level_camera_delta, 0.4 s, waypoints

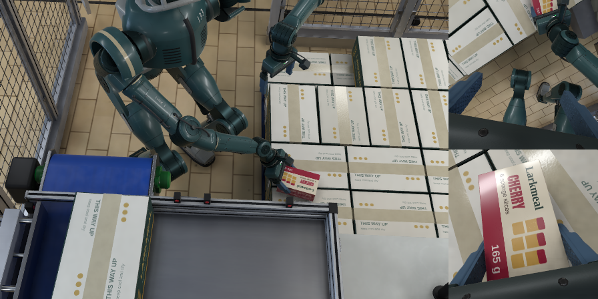R 284 1714 941, 59 79 -18, -30 0 -95, 87. L 201 1334 1098, 0 100 0, -73 0 -68, 110. Camera 2164, 2 85 53, 100 -2 0

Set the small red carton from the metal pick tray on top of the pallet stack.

R500503500500500500492 L500501500500500500500
